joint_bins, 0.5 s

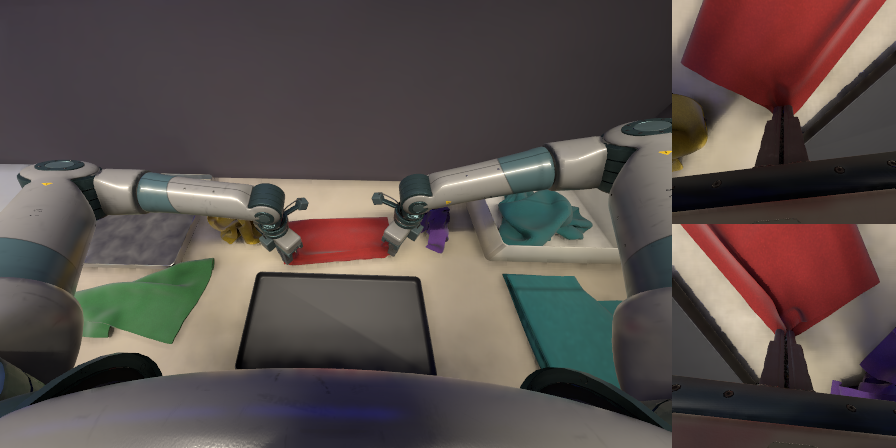R joints 84 36 -117 117 -109 66 -144, 482 -163 25, 0 0 -100, 78 -62 0, 2. L joints 70 39 -101 123 64 -80 49, 446 159 24, 0 0 -100, -63 -78 0, 2. Torso joints 767. Base. Camera 128 2 681, 56 2 -83, 3 -100 0

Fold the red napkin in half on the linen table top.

127 128 128 127 128 128 128 34 128 128 128 128 128 128 128 2 128 128 128 128
